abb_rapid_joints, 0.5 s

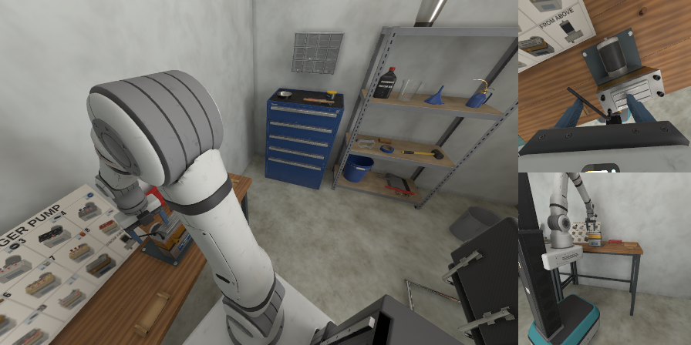R joints -9 9 122 0 48 7, 459 63 971, 0 0 -100, 3 -100 0, 80. Torso joints 455. Base. Head -51 40. Camera -22 84 1496, 48 -59 -64, -77 -63 0
MoveAbsJ [-8.9,9.4,122.4,0.2,48.3,7.0], vmax, fine, tool0;
g_MoveTo 80.3;
Set_torso [455.0];
Set_base [0.0,0.0,0.0];
Set_head [-50.8,40.1];

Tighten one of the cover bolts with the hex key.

MoveAbsJ [5.4,10.2,121.7,0.1,48.0,-18.8], vmax, fine, tool0;
Set_base [0.0,0.1,0.0];
